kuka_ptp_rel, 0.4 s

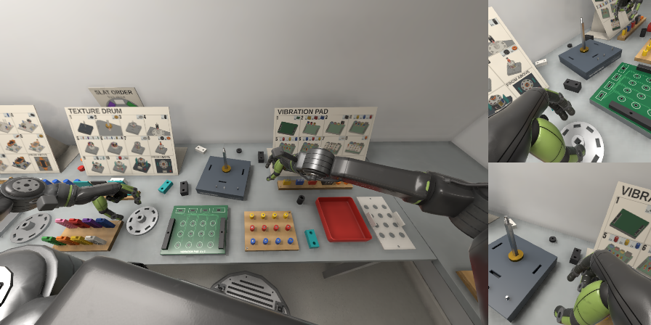R joints 79 32 -95 106 -133 48 -95, 486 26 132, -9 41 -91, 97 23 0, 27, tips 15 17 124, 15 76 125, 6 43 74, -10 40 66, -21 39 59. L joints 87 119 -113 108 132 -47 -45, 237 454 104, -10 -41 -91, -97 25 0, 47, tips 15 -16 124, 24 -78 125, 6 -78 125, -10 -40 66, -21 -39 60. Torso joints 444. Base. Camera 97 22 611, 64 16 -75, 25 -97 0

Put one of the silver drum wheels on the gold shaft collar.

R: PTP_REL {A1 1.09, A2 13.08, A3 -3.84, A4 2.99, A5 9.67, A6 -10.77, A7 -16.95}
R: GRIP(27.5)
L: PTP_REL {A1 1.88, A2 -1.99, A3 -5.31, A4 -2.43, A5 1.74, A6 1.87, A7 -3.80}
L: GRIP(47.4)
